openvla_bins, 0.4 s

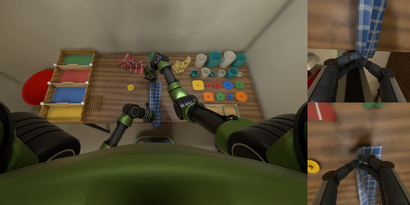R -20 -176 962, 3 36 93, 100 -2 -3, 0, tips 0 -8 143, 12 9 146, -12 8 145. L -19 118 847, 12 36 93, 99 -5 -11, 0, tips 0 8 144, 12 -7 145, -12 -8 145. Base. Head 0 69. Camera 905, 0 -36 -93

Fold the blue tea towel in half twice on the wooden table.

111 136 146 127 134 126 0 128 128 128 128 128 128 128 128 128 111 135 147 128 129 128 0 128 128 128 128 128 128 128 128 128 128 128 128 128 128
